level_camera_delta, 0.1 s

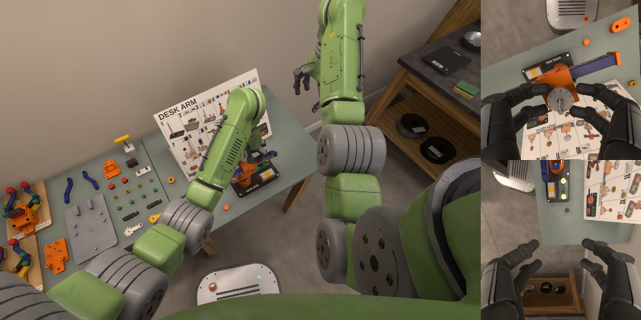R 217 529 517, 1 100 0, -50 0 86, 66, tips 19 -41 146, 18 41 147, -18 41 146, -18 -41 146. L 14 672 383, 0 100 -1, -99 0 -15, 34, tips 19 28 131, 18 -22 129, -18 -27 130, -18 21 129. Base. Camera 867, 0 87 49, 100 0 0

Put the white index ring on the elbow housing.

R500500500500500500501t500500500i500500500m500500500r500500500 L496492467500498500507t500503500i500496500m500497500r500502500 B500500500
